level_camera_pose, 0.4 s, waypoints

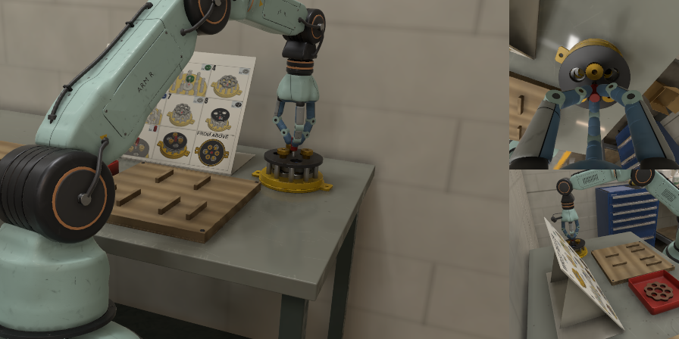R 108 306 1186, 0 100 0, 91 0 -42, 9, tips 0 -12 146, 11 6 146, -11 7 146. Base. Camera 409, 2 31 95, 100 -6 0
R527576547500600500591500458009t500500500i500500500m500500500 B500500500

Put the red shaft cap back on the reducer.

R527579547501600500591500458006t500518489i476487483m523486483
